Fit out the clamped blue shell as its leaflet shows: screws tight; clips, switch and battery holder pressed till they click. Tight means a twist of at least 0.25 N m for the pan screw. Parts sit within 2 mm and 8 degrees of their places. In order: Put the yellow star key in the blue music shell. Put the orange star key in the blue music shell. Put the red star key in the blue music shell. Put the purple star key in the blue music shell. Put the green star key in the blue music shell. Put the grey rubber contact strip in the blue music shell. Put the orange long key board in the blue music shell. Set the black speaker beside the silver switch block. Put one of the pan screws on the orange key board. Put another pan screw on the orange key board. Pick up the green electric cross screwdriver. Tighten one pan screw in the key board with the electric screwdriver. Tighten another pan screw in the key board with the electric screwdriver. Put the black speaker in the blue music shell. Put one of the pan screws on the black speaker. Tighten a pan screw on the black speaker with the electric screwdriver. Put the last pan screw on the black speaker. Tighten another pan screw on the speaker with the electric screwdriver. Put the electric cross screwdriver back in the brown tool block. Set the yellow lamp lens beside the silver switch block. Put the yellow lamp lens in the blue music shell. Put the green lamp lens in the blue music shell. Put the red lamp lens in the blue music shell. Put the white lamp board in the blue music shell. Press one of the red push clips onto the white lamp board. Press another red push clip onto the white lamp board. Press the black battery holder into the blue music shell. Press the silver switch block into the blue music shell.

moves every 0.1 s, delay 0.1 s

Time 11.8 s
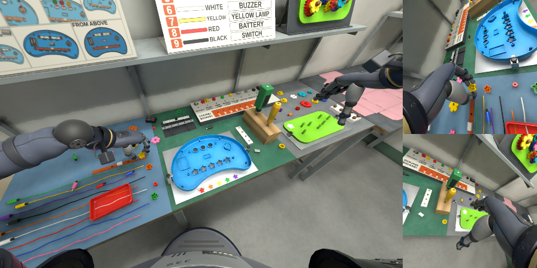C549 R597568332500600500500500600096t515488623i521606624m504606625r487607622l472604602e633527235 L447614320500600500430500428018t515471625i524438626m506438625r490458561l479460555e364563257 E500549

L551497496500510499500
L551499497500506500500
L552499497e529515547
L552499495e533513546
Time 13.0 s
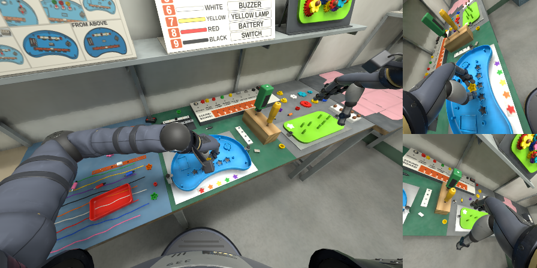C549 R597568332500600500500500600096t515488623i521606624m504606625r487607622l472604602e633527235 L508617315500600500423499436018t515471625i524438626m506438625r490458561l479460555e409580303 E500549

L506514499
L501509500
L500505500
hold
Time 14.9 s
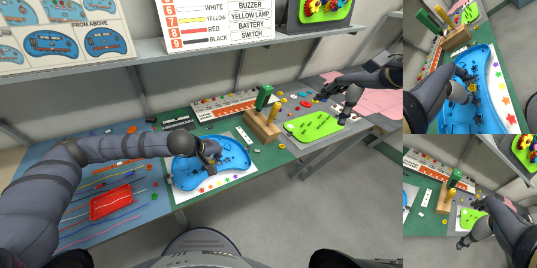C549 R597568332500600500500500600096t515488623i521606624m504606625r487607622l472604602e633527235 L509622316503600499423501436018t515471625i524438626m506438625r490458561l479460555e408584302 E500549

hold
hold
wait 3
L500500500500501500500
L499501500
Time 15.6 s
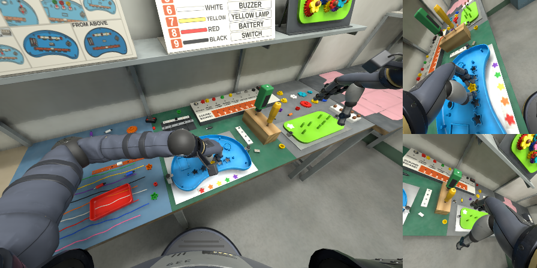C549 R597568332500600500500500600096t515488623i521606624m504606625r487607622l472604602e633527235 L509622316503600498423501436018t515471625i524438626m506438625r490458561l479460555e409584302 E500549

L499502500
L499502500
L500502500
L500502500
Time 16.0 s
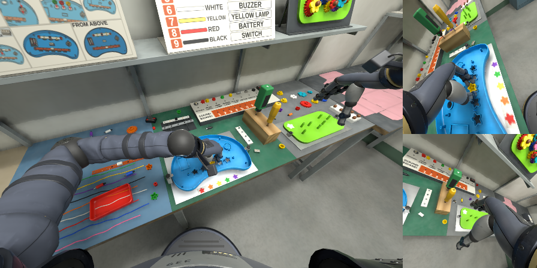C549 R597568332500600500500500600096t515488623i521606624m504606625r487607622l472604602e633527235 L509623316503600498423501436018t515471625i524438626m506438625r490458561l479460555e408584301 E500549

hold
hold
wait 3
Lt501497500i500502500m500501500
Lt500501500i500501500m500501500
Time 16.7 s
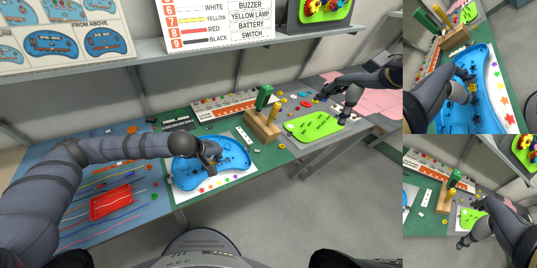C549 R597568332500600500500500600096t515488623i521606624m504606625r487607622l472604602e633527235 L509623316503600498423501436018t515471625i524438626m506438625r490458561l479460555e408585301 E500549

Lt500501500i500498500m500498500
Lt500503500i500497500m500497500
Lt500503500i500496500m500496500
hold
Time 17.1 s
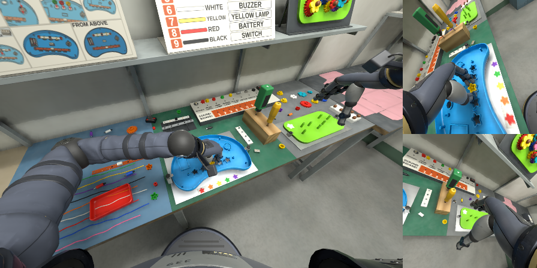C549 R597568332500600500500500600096t515488623i521606624m504606625r487607622l472604602e633527235 L509623316503600498423501436022t515473625i524436626m506435625r490458561l479460555e408585301 E500549

Lt500500499i500497500r500500502l500500502
hold
R499500498500499500500 L500497500
R497500496500496500500 L500490500t500499500i500500499r499500502l500500502e500491504
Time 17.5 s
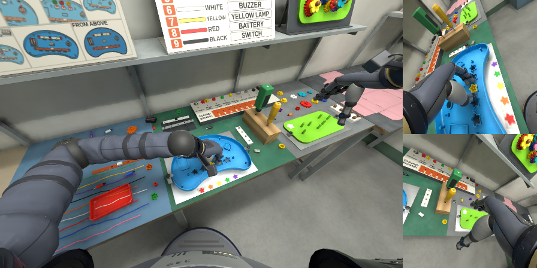C549 R597568331500600500500500600096t515488623i521606624m504606625r487607622l472604602e633527235 L509623316503600498423501436026t515474624i524433626m506433626r490458563l478460557e408584301 E500549

R495500492500493500500 L495484505500498500500
R494499488500490500500 L485483514501496501500r500500502
R492499484500487500500 L483487515501496501500r500501501l500501501
R490500482500485500500e507533496 L489494509r500501501
